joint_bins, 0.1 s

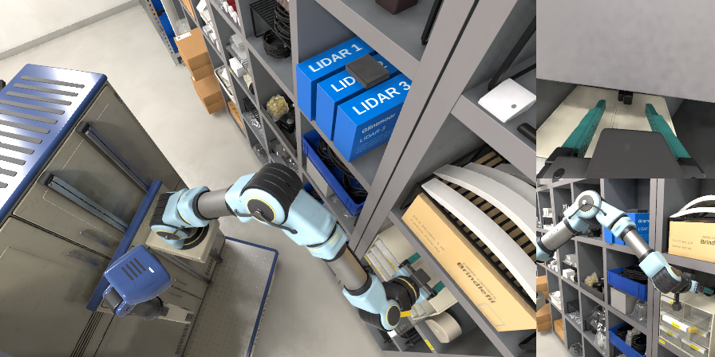R joints 83 47 -26 91 106 67 -128, 231 -856 1091, 71 -60 -37, -65 -76 0, 68. Torso joints 729. Camera -53 -576 1927, 44 24 -87, 29 -95 -12

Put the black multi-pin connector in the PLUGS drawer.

127 128 128 127 129 127 128 222 128
